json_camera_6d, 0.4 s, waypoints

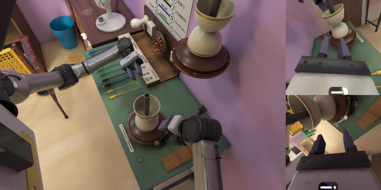R 93 126 684, -41 18 90, 75 63 21, 52. L -31 -92 883, 30 83 -47, -80 49 35, 28. Base. Camera 866, -2 -56 -83
{"right": {"position": [0.093, 0.126, 0.684], "rotation": [0.529, -0.755, 0.387, 0.745, 0.632, 0.213], "gripper": 0.052}, "left": {"position": [-0.031, -0.092, 0.883], "rotation": [-0.524, -0.267, -0.809, -0.796, 0.493, 0.352], "gripper": 0.028}, "base": [0.000, 0.000, 0.000]}

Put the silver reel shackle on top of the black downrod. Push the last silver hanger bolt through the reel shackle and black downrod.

{"right": {"position": [0.093, 0.126, 0.686], "rotation": [-0.258, -0.963, 0.074, 0.879, -0.203, 0.431], "gripper": 0.052}, "left": {"position": [-0.023, -0.081, 0.935], "rotation": [-0.303, -0.130, -0.944, -0.910, 0.335, 0.245], "gripper": 0.028}, "base": [0.000, 0.000, 0.000]}
